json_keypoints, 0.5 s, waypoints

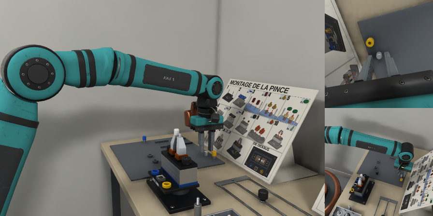R 836 37 33, 0 0 -100, -98 17 0, 27. Camera 221 -653 364, 52 83 -19, 85 -53 -1
{"arm": {"points": [835.9, 36.4, 153.2, 859.0, 32.6, 33.2, 812.9, 40.8, 33.3]}}

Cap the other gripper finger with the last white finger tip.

{"arm": {"points": [835.2, 36.2, 140.9, 858.5, 32.4, 20.9, 812.4, 40.6, 20.9]}}
